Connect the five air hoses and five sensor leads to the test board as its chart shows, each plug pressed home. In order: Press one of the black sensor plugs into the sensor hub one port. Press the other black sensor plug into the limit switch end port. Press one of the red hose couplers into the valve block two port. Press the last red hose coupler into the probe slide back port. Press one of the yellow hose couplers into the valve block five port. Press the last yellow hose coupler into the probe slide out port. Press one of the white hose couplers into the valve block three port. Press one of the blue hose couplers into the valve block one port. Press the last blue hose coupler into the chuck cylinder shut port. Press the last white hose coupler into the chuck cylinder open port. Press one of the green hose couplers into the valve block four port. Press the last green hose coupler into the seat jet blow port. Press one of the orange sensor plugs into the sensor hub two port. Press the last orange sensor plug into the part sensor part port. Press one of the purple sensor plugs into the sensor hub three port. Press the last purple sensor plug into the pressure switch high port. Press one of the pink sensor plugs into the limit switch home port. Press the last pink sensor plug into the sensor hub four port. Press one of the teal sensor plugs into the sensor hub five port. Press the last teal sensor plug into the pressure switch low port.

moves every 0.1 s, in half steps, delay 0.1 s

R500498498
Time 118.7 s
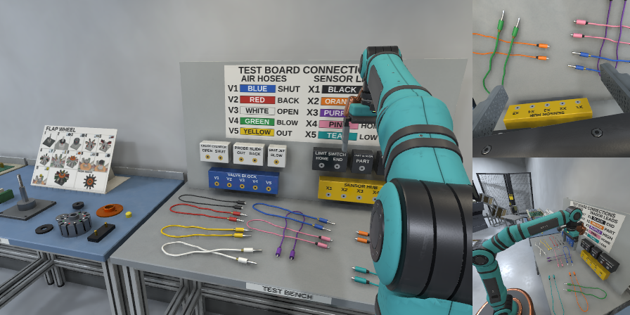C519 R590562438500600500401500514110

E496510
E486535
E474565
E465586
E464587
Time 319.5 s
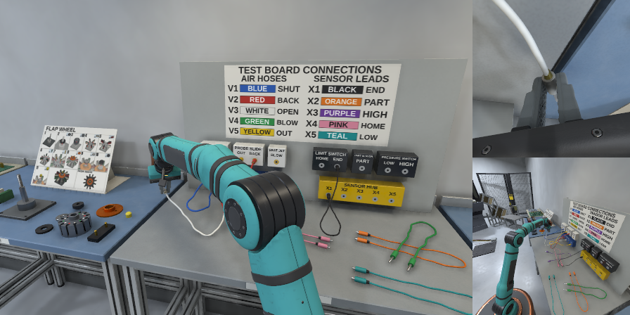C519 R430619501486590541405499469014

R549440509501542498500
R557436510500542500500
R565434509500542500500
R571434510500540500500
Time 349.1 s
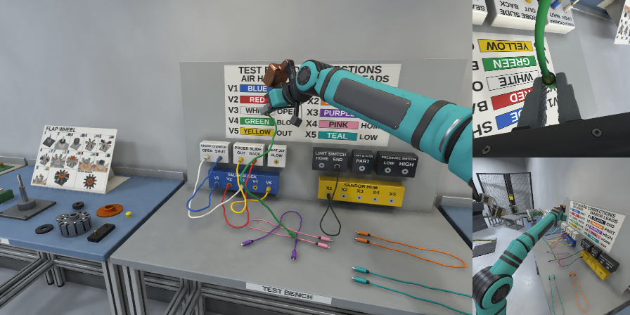C519 R522543481451549572416496446014

hold
hold
R502496497
hold
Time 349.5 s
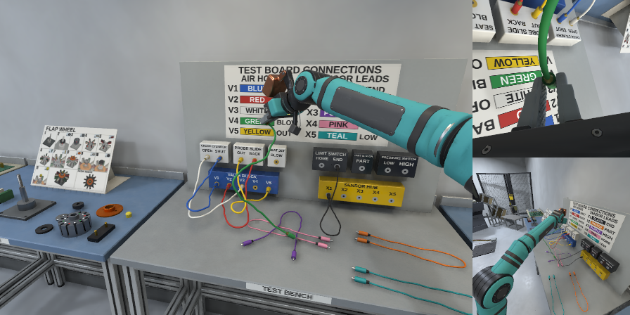C519 R522549482453552571415495447014

hold
hold
R504496498
R505494496
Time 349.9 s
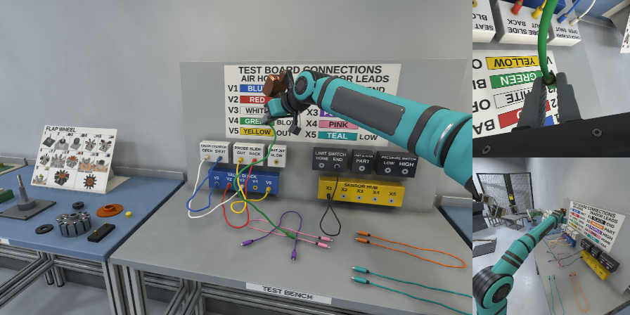C519 R522549482453552571415495447014

hold
hold
hold
hold
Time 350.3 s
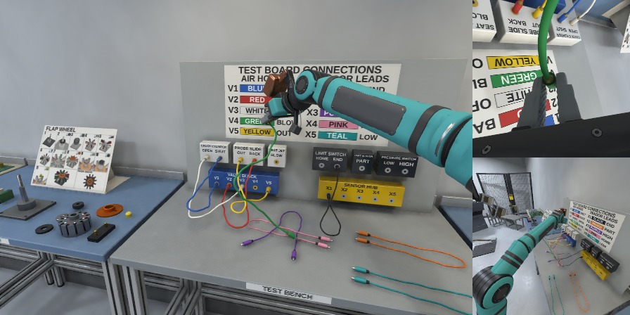C519 R523549482453552571415495447014

hold
hold
hold
R507512500497496500500
R512528501496494499500
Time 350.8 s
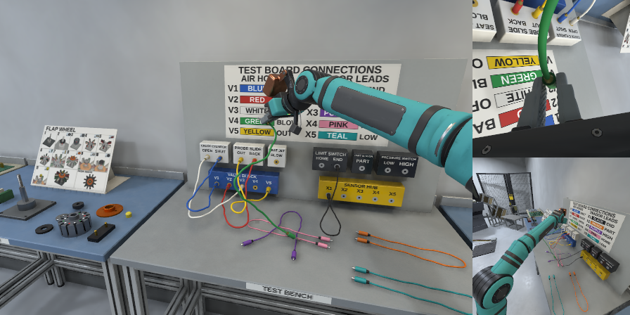C519 R523549482453552571415495447014

R519550504491490499500
R524562505490488497500
R527576507488488499500
R524584511487490500500
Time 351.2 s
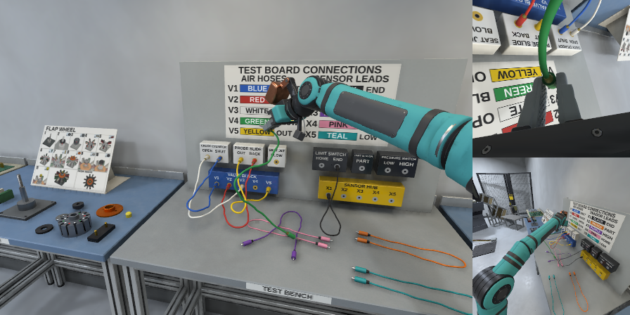C519 R525557483450555566418494443014

R522592515485492503500
R519594518483494504500
R515594520484498507500
R510594519482504511500
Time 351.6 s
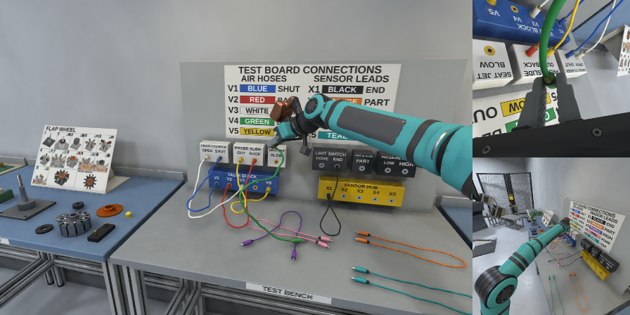C519 R529573486445560558421487440014

R510592519481514516500
R509592518479520519500
R508584516481526521500
R505576516482530521500
